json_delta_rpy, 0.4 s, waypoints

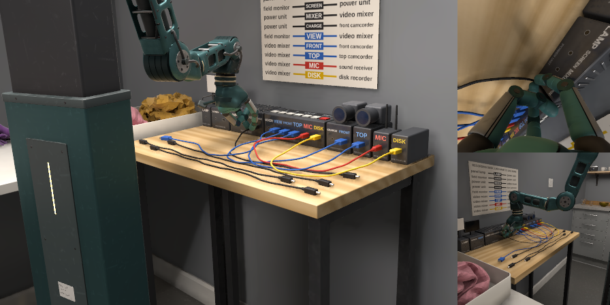R 512 7 39, 55 -13 -83, 80 -20 56, 15, tips 0 29 105, 9 5 152, -8 4 152. Base. Camera -724 -786 355, 79 55 -26, 56 -82 -5

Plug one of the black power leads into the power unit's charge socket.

{"arm": {"position": {"x": 8.7, "y": -3.3, "z": -0.3}, "rotation": {"roll": 0.0, "pitch": -0.7, "yaw": 0.0}, "grip": 0.13, "thumb": {"thumb_x": 0.0, "thumb_y": 0.1, "thumb_z": -1.7}, "index": {"index_x": 0.5, "index_y": 0.7, "index_z": 3.0}, "middle": {"middle_x": -5.5, "middle_y": 3.3, "middle_z": 0.3}}, "base": {"forward": -0.1, "left": 0.0, "turn_left": 0.0}}
